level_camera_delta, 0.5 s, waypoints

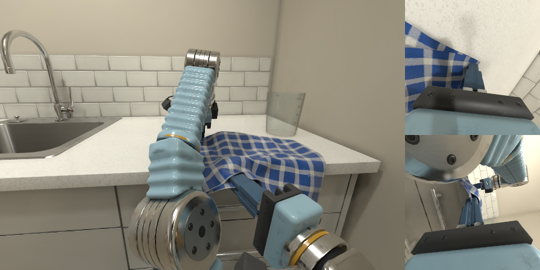R 66 172 269, -41 -8 91, 3 -100 -8, 2. L -9 159 531, -4 86 51, -8 -51 85, 0. Camera 1088, 0 29 96, 100 0 0

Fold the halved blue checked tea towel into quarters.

R500500500500500500498 L498501512502500501500
